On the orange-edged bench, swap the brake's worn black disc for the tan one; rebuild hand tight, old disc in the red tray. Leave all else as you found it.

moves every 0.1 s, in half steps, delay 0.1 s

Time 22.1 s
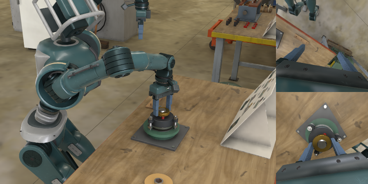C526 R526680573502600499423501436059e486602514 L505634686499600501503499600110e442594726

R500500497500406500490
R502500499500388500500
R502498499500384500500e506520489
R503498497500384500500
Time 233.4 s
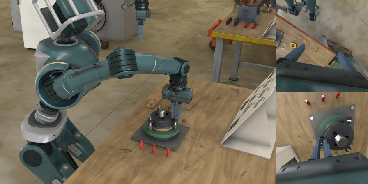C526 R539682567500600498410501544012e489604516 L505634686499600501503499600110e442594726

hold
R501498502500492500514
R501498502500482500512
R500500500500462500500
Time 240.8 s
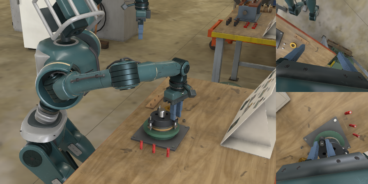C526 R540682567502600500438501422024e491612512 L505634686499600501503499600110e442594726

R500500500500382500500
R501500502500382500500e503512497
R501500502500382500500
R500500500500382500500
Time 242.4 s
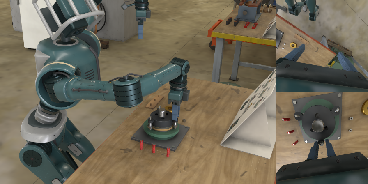C526 R540682568498600499523501597024e493625508 L505634686499600501503499600110e442594726

R500500500500476500500
hold
hold
R500502500498508501476
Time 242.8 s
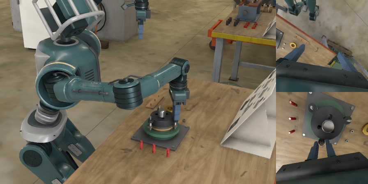C526 R540682568498600499492501600024e493626508 L505634686499600501503499600110e442594726

R500502500498518501500
R500502500500536500500e498490501
R500500503502558499500
R498500501500584500500
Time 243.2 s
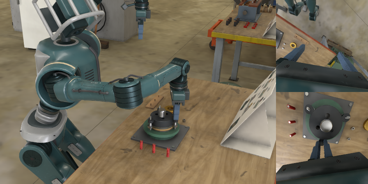C526 R540682567498600499507502600013e493625508 L505634686499600501503499600110e442594726

R498500501500606500500
R498500501500616500500
R500500503500618500500e497484503
R500500503500618500500
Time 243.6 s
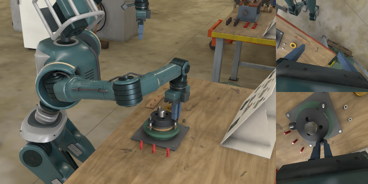C526 R540682567498600501580502560012e493623509 L505634686499600501503499600110e442594726

R500500503500618500500
R500500503500618500500
R500500503500618500500e497482505
R500500503500618500500
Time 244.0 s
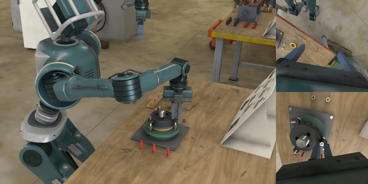C526 R540682567499600502599502486012e493621509 L505634686499600501503499600110e442594726

R500500503500618500500
R500500503499618498500
R500500503499618498500e497482505
R500500503500618500500
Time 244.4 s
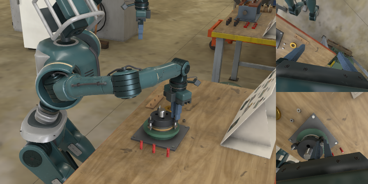C526 R540682567501600502550501414012e492618510 L505634686499600501503499600110e442594726

R498500501500616500500
R498500501500616500500e495480507
R498500501500618500500
R498500501500618500500
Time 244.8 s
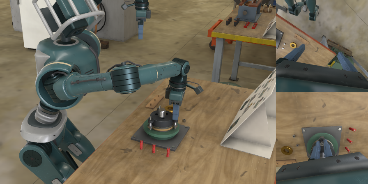C526 R540682567502600500454501411012e491613512 L505634686499600501503499600110e442594726

R498500501500618500500
R498500501500618500500e495474512
R498500501500618500500
R498500501500618500500
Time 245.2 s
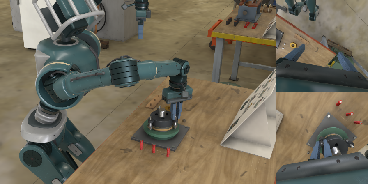C526 R539682567502600499405501470012e490609513 L505634686499600501503499600110e442594726

R498500501500610500500
R498500501500568500500
hold
hold
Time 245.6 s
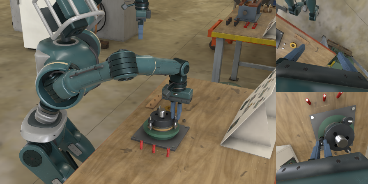C526 R539683567501600498410501543012e489605515 L505634686499600501503499600110e442594726

R498500501500500500500
hold
hold
R497500500500492500515
R497500500500482500512
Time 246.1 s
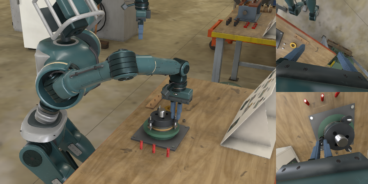C526 R539683567501600498410502543012e489605515 L505634686499600501503499600110e442594726

R500500500500462500500
R502502499500442500500
R502502499500416500500
R501500502500392500500
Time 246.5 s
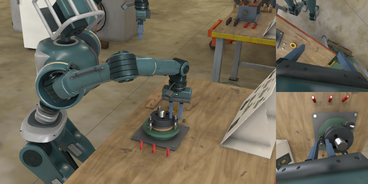C526 R539683567501600498400501509024e490608514 L505634686499600501503499600110e442594726

R501500502500384500500e505518493
R502500499500382500500
R500500497500382500500
R500498497500382500500
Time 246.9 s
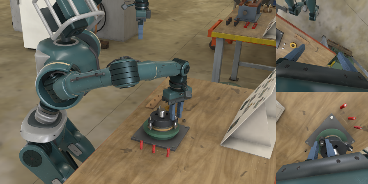C526 R540683567502600499422501437024e491611512 L505634686499600501503499600110e442594726

R500498500500382500500e503514495
R501500502500382500500
R501500502500382500500
R500500500500384500500
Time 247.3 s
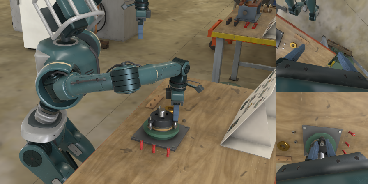C526 R540682567501600501512501401024e492617510 L505634686499600501503499600110e442594726

R500502500500384500500e502512496
R500502500500382500500
R500500500500382500500
R499500498500382500500
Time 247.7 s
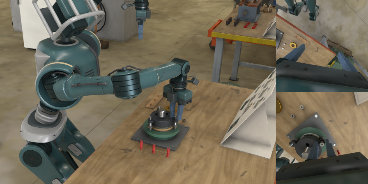C526 R540683567500600502585501447024e493620509 L505634686499600501503499600110e442594726

R500500500500382500500e500512494
R500500500501382502500
R500500500501382502500
R500502500500384500500e500508497
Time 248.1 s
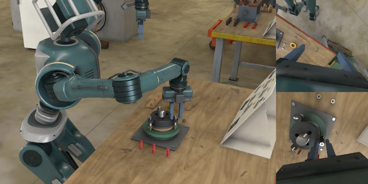C526 R540683567498600501594502533024e493623508 L505634686499600501503499600110e442594726

R500500500500382500500
R500500500500382500500
R500500500500382500500
R500500500500390500500e500508497
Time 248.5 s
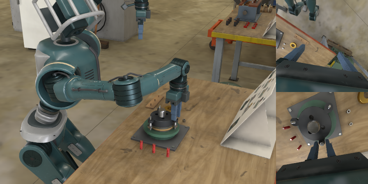C526 R540683567498600499533501594024e493626508 L505634686499600501503499600110e442594726

R500500500500432500500
hold
hold
R500500500500500500500
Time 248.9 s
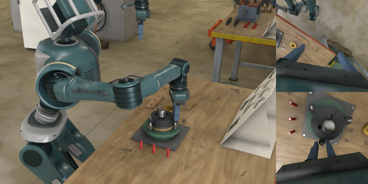C526 R540683567498600499492501600024e493626508 L505634686499600501503499600110e442594726

hold
R500500500500500500476
R500500500500504500500
R500500500500508500500
R500498500500518500500
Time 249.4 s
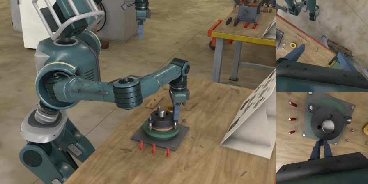C526 R540683567498600499494501600013e493626508 L505634686499600501503499600110e442594726

R500498500500534500500
R500498500500566500500
R500498500500598500500e498484504
R498498501500612500500
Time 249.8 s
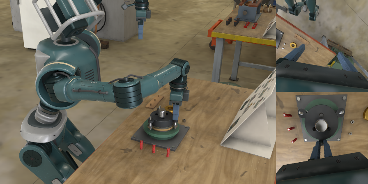C526 R540683567498600500542501591012e493624508 L505634686499600501503499600110e442594726

R498498501500614500500
R498498501500612500500
R498498501500612500500
R498498501500614500500e498484504
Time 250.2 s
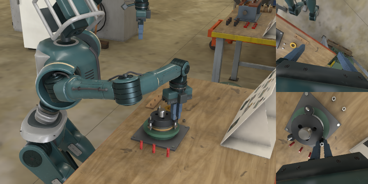C526 R540683567498600501593501537012e493623508 L505634686499600501503499600110e442594726

R498498501500614500500
R497498500500614500500
R497498500500614500500
R497498500500614500500e497482505
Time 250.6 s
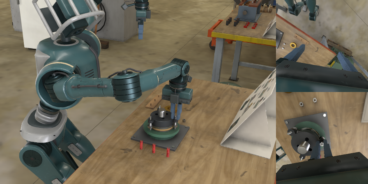C526 R540683567500600502588501453012e492620509 L505634686499600501503499600110e442594726

R496498501500614500500
R497500500500612500500
R498500501500612500500
R498500501500614500500e498480510
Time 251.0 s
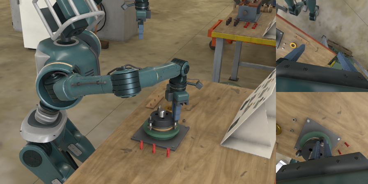C526 R540683567502600501511501401012e492617510 L505634686499600501503499600110e442594726

R497500503501614502500
R498500501501614502500
R498500501501606502500
R498500501500566500500
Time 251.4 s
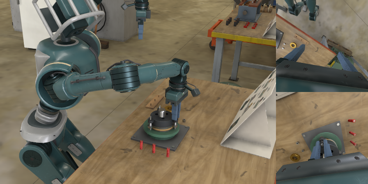C526 R540683567503600500434502425013e491613511 L505634686499600501503499600110e442594726

R498500501498524501500
hold
hold
R497500500501534502500e497488503
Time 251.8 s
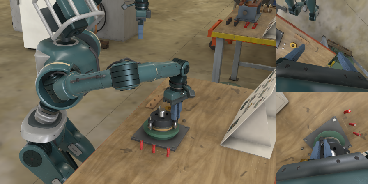C526 R540683567502600499426501433013e491612512 L505634686499600501503499600110e442594726

R497500500501568502500
R497500500500580500500
R499500498500574500500
R499500498500546500500
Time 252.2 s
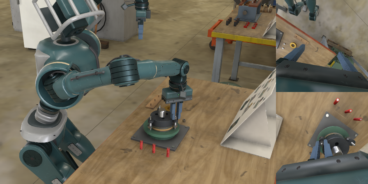C526 R539683567502600499404502473014e490610513 L505634686499600501503499600110e442594726

R499500498498518501500
hold
hold
R499500498500500500515
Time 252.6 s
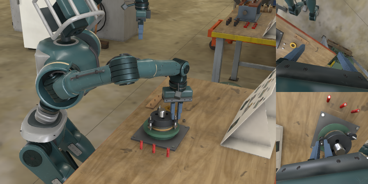C526 R539683567502600498401501487014e490609514 L505634686499600501503499600110e442594726

R499500498500500500510
hold
hold
R500496500
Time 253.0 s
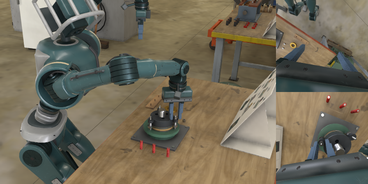C526 R539683567502600498401501488024e490609513 L505634686499600501503499600110e442594726

R499478498500494500500
R497462500500484500500
R498468510500452500500
R500482521500418500500
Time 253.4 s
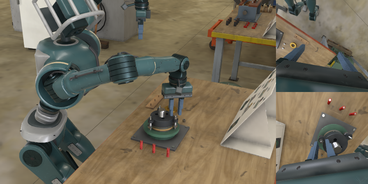C526 R539677567502600498403501477024e489607513 L505634686499600501503499600110e442594726

R504498534500396500500
R504506550500388500500e525516531
R500514564500386500500e530516543
R497520572500386500500
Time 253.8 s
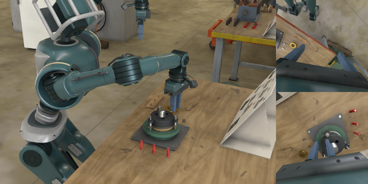C526 R540677576502600500448501415024e493610517 L505634686499600501503499600110e442594726

R500530575500386500500
R504538574500386500500
R506544570500386500500
R503548564500388500500
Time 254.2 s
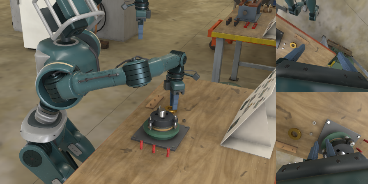C526 R540684592501600501532501405024e500617528 L505634686499600501503499600110e442594726

R502546551502396499500e520536541
R503544540503406500500e514530531
R503536524502422499500
R501528510502440499500
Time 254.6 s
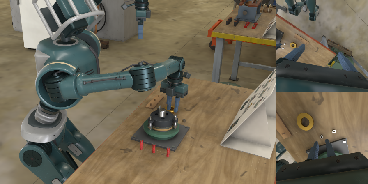C526 R541694603499600502588502453024e505625538 L505634686499600501503499600110e442594726

R500522503500462500500
R500518500500480500500
R500512500500492500500
R500504500500498500500
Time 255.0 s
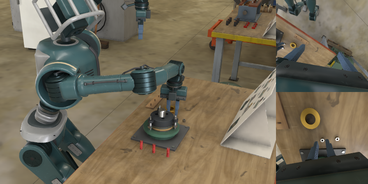C526 R541699604499600502597501477024e506629539 L505634686499600501503499600110e442594726

hold
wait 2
R500500500500522500500
R500502500500544500500
R503504500500558500500
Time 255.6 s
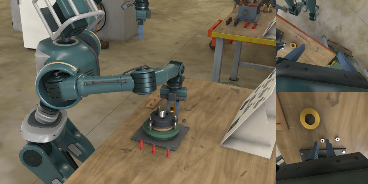C526 R541699604499600502594501466024e506629539 L505634686499600501503499600110e442594726

R503506500500564500500
R503506500500558500500
R503506500500546500500
R500510500500528500500
